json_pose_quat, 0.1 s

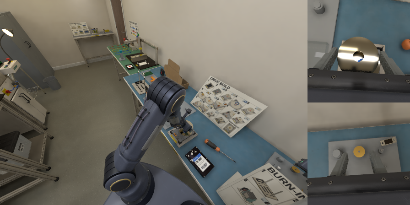R 553 -608 82, 50 -29 -82, -50 -87 0, 47. L 524 27 79, 57 -31 -76, -48 -88 0, 92. Camera 44 37 736, 61 34 -71, 49 -87 0
{"right": {"position": [0.553, -0.608, 0.082], "rotation": [0.078, 0.922, -0.245, 0.291], "gripper": 0.047}, "left": {"position": [0.524, 0.027, 0.079], "rotation": [0.086, 0.910, -0.230, 0.334], "gripper": 0.092}}

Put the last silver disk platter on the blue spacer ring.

{"right": {"position": [0.554, -0.608, 0.082]}, "left": {"position": [0.504, 0.022, 0.063], "rotation": [0.089, 0.907, -0.242, 0.333], "gripper": 0.083}}
